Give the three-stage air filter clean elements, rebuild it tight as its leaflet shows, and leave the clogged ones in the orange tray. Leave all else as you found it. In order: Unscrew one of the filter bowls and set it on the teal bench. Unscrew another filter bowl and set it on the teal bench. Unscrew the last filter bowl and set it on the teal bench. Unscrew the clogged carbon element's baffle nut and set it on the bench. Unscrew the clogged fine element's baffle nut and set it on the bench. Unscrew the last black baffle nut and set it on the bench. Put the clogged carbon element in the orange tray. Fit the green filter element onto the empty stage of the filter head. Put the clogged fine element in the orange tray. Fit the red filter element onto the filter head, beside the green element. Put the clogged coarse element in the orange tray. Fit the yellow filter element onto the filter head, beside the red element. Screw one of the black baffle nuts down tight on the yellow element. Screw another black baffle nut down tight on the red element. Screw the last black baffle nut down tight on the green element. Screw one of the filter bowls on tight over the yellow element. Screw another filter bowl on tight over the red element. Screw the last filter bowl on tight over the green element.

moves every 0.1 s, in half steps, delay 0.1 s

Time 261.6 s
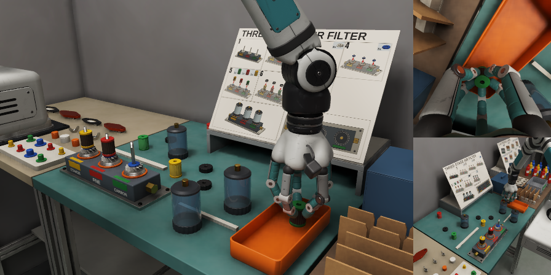C519 R535586399500600500450500586027t500479647i520493647m512518647r487517647l480493647e472444388

R498498500500506500500t500500499i501500499m500501499r500501499l500500499
Rt500499499m501501499r499501499l499500499
R496494499500502498500t500496500i504499500m503503500r498503500l496499500
R496490499i503499500l496499500
R499482498i503499500m501502500l498499500
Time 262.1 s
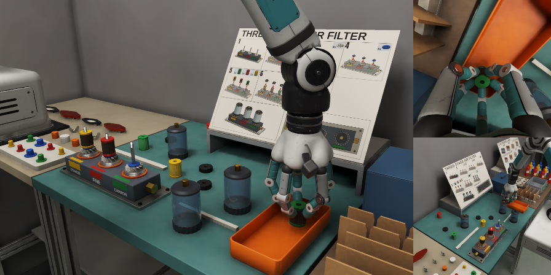C519 R534586399500600500453500588033t500476646i522493646m514520646r485520646l477492646e472444388

R500478498t500498500i502499500l499500500
R498484500m501500500
Rm501500500
hold
Rl499500500
Rt500497500i503499500m501502500r499502500l497499500
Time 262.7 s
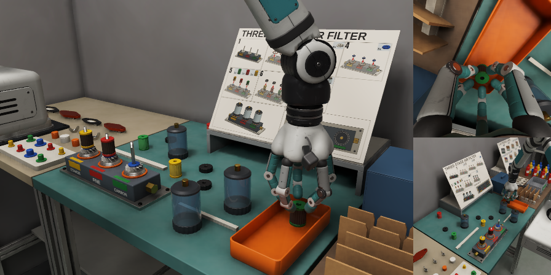C519 R535583399500600500453500588037t500474646i525492646m516521646r484521646l476492646e470441388

R498492500t500494500i506498500m503505500r497505500l494498500
R498482501t500491500i509497500m505508500r495508500l491497500
R492452508t500492500i508497500m505507500r495507500l492497500
R481426518
R461418542
R441426566500500502500
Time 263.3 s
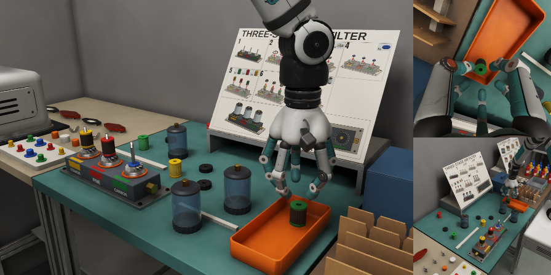C519 R533574401501600500453500588056t500464646i534489646m521529646r479529646l466489646e465435388

R428446585
R419466596
R416482599
R414490599
R414496601
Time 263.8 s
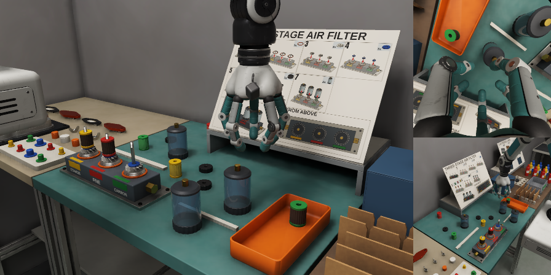C519 R513561424500600499453501588058t500463646i535488646m521530646r478530646l465489646e450423397

R416496601
R416498599
R414498599
R414498599
R416498599
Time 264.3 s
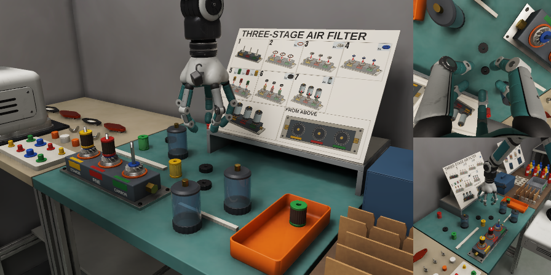C519 R490560451500600499453501588058t500463646i535488646m521530646r478530646l465489646e439420409

R416498599
R416498599
R416500599
R418506600
R419518598
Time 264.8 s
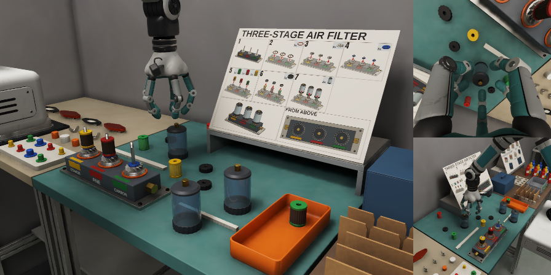C519 R466560479500600499453501588058t500463646i535488646m521530646r478530646l465489646e428422421

R422532592
R434552579
R448570562
R471570536
R488558514
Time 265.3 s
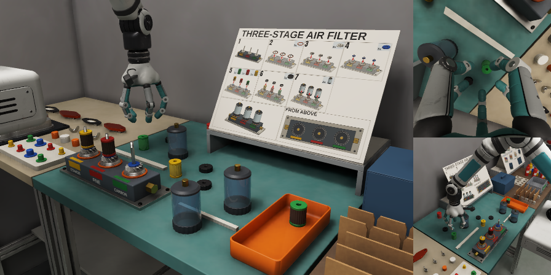C519 R446572502500600499453501588058t500463646i535488646m521530646r478530646l465489646e422434438

R498532501
hold
hold
hold
hold
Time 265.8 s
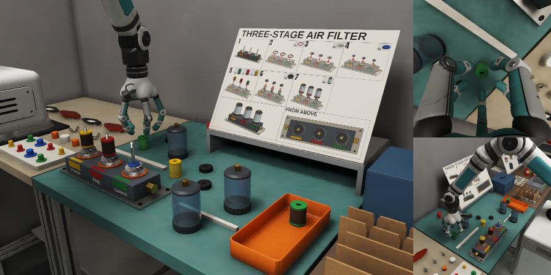C519 R444580504500600500453500588058t500463646i535488646m521530646r478530646l465489646e422439442

hold
R501498496
R503498495
hold
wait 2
R499512496t500502500i497501500m499498500r501498500l502501500
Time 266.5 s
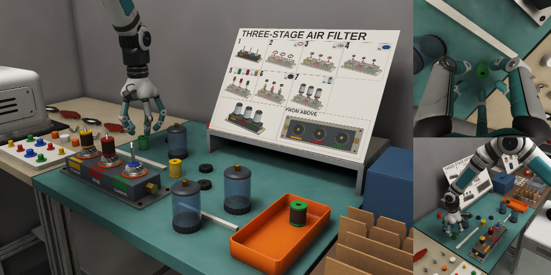C519 R445580504500600500453500588058t500463646i535488646m521530646r478530646l465489646e423439442

R499526496t500506500i494502500m497495500r504495500l506502500
R499530498t500509500i491503500m495493500r505493500l509503500
R500526498t500510500i490504500m493491500r506491500l510503500
R501518496t500511500i489504500m493491500r507491500l511504500
R501506496t500511500i489504500m493491500r507491500l511504500
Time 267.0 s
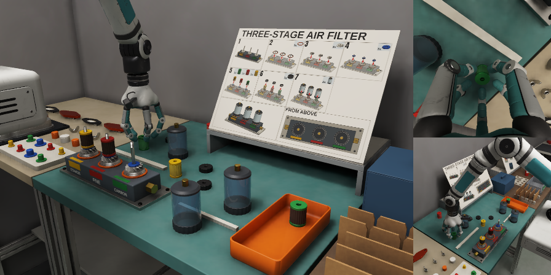C519 R445586504500600500453500588041t500472646i527491647m517523646r483523646l473491646e424443445

Rt500501500i497501499m498497499r502497499l503501499
Rt500505498i492503496m495493496r505493496l508503496
Rt500509495i486504492m492488492r508488492l513504492
Rt500511494i484505491m491487492r509488492l515505492
hold
